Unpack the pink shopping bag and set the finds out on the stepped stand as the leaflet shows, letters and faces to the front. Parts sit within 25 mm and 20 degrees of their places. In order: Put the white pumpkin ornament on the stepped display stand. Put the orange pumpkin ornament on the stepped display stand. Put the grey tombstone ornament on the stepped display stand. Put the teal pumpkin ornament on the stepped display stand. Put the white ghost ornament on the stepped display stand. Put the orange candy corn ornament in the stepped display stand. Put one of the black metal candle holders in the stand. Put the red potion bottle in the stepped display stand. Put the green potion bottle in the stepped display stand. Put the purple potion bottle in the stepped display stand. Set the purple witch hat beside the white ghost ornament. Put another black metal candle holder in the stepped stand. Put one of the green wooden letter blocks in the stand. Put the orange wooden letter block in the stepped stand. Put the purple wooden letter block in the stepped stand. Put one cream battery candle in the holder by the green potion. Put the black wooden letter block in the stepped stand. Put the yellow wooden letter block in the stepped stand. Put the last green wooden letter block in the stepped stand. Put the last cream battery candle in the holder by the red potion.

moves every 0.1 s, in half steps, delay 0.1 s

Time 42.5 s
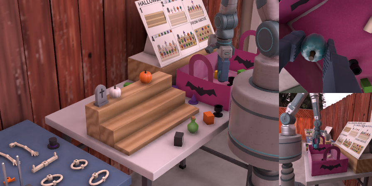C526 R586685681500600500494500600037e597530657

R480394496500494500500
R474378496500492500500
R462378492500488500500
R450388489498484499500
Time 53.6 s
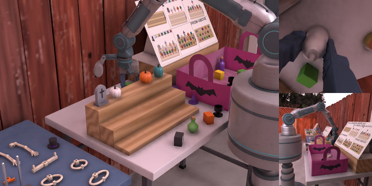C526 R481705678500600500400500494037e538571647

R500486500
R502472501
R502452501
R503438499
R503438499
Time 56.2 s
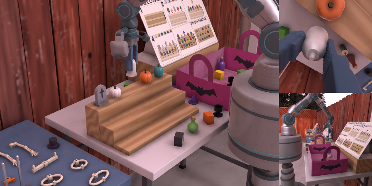C526 R486666659500600500471500404037e554540630

R517472457500420500500
R516486459499420497500
R516502459499422497500
R513510460500424500500
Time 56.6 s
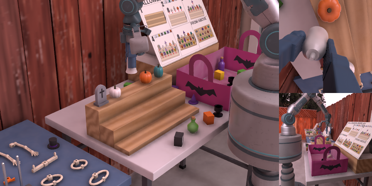C526 R489661650500600500528500404037e558535625

R513512460500426500500
R514510463500432500500
R513512466498442499500
R510516474498452499500
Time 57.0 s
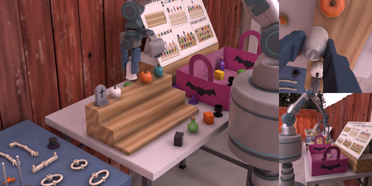C526 R492663642500600500573500432037e558534621

R507522483500466500500
R504528489499480502500
R505526493499490502500
R503520499
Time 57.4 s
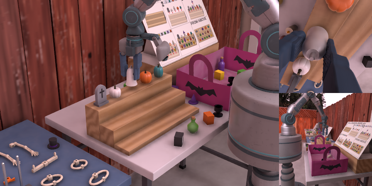C526 R493668638500600500588500453037e556535620

R502512501
R502506501
R503506499
R503508499
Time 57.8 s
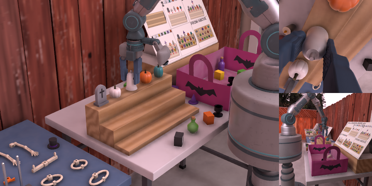C526 R492672637500600500589500455037e554537621

R502510501500498500516
hold
R502506501500500500500
hold
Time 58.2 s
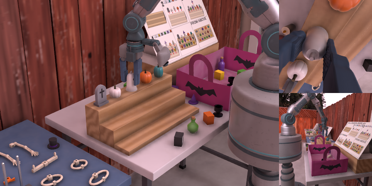C526 R493673637500600500589500455038e554537621

hold
R504496500
hold
hold
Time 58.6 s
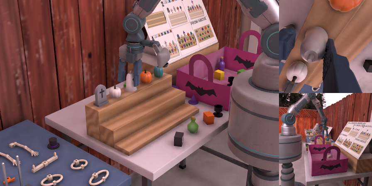C526 R492674637500600500589500455053e553538621

R504484500
R508468497
R508442497
R504422500
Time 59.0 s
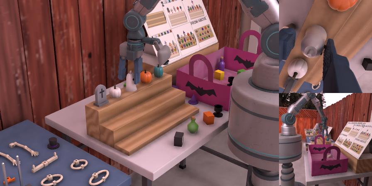C526 R493670637500600500589500455053e555536620

R496410505500506500500
R489416511498516499500
R474444522496530500500
R459480533494542500495
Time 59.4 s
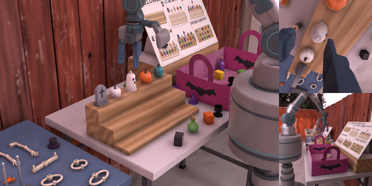C526 R491653638500600499586500448053e563530618

R445522543492554499500
R436554548492562499500
R434574547492564499500
R437582546492562499500
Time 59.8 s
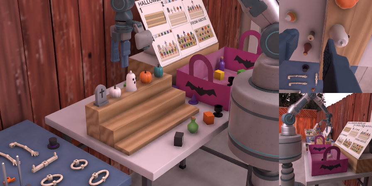C526 R479659647500600494559495419048e555537625

R439584547492562499500
R441582548493560497500
R443578542493558497500
R447574537493554497500
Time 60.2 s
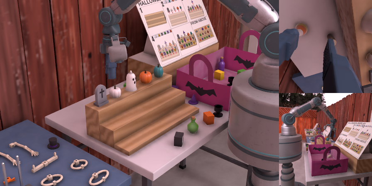C526 R466677657499599488518488402048e541556634

R456562530494546500500
R466550526496538500500
R476534518496528499500
R484524513498518499500
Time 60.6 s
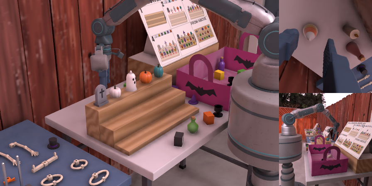C526 R457689663497599484486484402048e533573640

R491512507499510502500
R499504502499504502500
hold
R503498499
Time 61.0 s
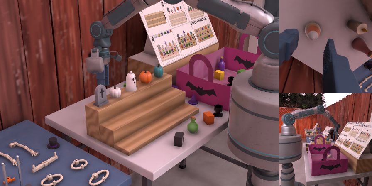C526 R455692664497598483480482404048e532578642

hold
hold
R501512498
R501528498
R501542498
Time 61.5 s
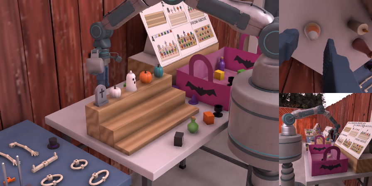C526 R455694664497598483480482404048e532579642

R503546499
R504548500
R504544501
R502534505
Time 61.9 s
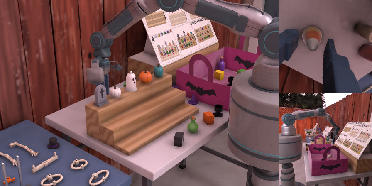C526 R455704664497598483480482404048e529585643

R503522508
R504508506
hold
R503498499
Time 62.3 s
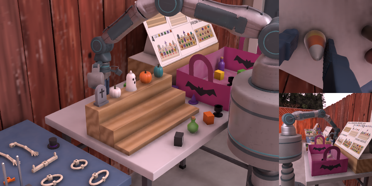C526 R455709665497598483480482404048e529590644

R502498501500500500476
hold
hold
R503496499
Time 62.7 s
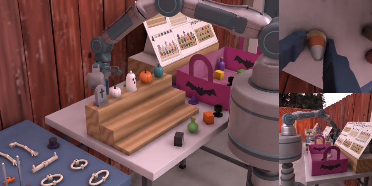C526 R455709665497598483480482404035e529590644

R503494499
R503484499
R503470499
R501450498
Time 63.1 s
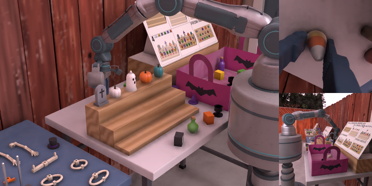C526 R455708665497598483480482404034e529589644

R501436498
R502436501
R502448501
R502470501
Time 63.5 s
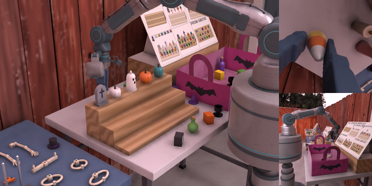C526 R455696665496598483480483404034e531582643

hold
R502496501
hold
hold
hold
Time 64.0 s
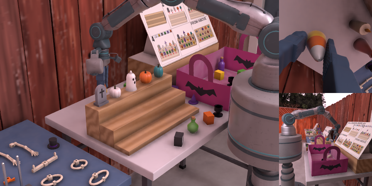C526 R455694665497598483480482404034e531580642

hold
R504496500
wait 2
R502496501
hold
R507492498
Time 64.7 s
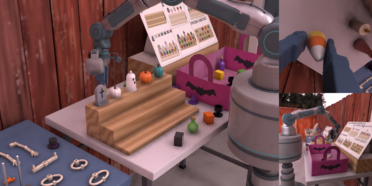C526 R455694665497598483480482404034e531579642

R513484494500502500500
R524466488502504501500
R538448480502504501500
R550428470500506500500
